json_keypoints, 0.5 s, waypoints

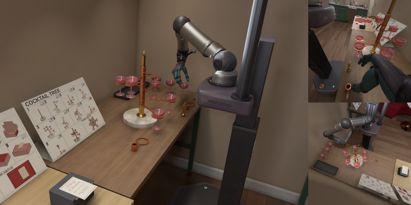R 349 -282 199, -45 15 -88, 29 96 1, 67, tips 15 5 124, 24 87 125, 6 87 125, -10 40 66, -22 39 59. Base. Camera -151 1326 775, 37 -84 -41, -90 -42 6
{"arm": {"points": [403.6, -299.9, 304.5, 336.5, -323.9, 198.6, 362.0, -240.9, 199.3], "thumb": [15.1, 5.5, 124.1], "index": [23.7, 87.3, 125.0], "middle": [6.0, 87.5, 125.3], "ring": [-9.8, 39.9, 66.0], "little": [-21.5, 39.2, 59.2]}, "base": [0.0, 0.0, 0.000]}

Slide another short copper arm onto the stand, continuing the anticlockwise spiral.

{"arm": {"points": [369.3, -292.9, 166.5, 308.9, -330.0, 60.4, 317.5, -243.7, 60.8], "thumb": [15.2, 5.6, 124.1], "index": [23.8, 87.1, 125.0], "ring": [-9.8, 39.8, 66.1], "little": [-21.0, 39.0, 58.4]}, "base": [0.0, 0.1, 0.000]}
